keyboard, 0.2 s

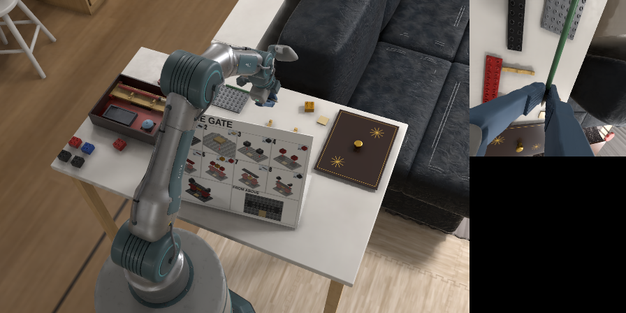R 29 1261 1080, 17 94 28, 43 -33 84, 7. Base. Camera 1376, -6 82 56, 100 7 0

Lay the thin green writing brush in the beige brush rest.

> a45 r1 w19 x7
